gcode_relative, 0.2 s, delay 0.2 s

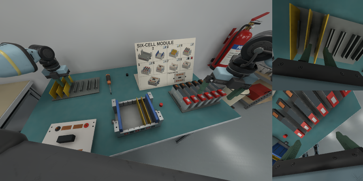R 502 -296 162, -1 0 -100, -12 -99 0, 110. L 540 534 64, -1 0 -100, 40 -92 -1, 36. Base. Head 9 48. Camera 185 13 476, 66 11 -74, 16 -99 0

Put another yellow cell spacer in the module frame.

T2 G91 G1 X0.0 Y0.0 Z0.0 A0.0 B0.0 C0.0 S0.0
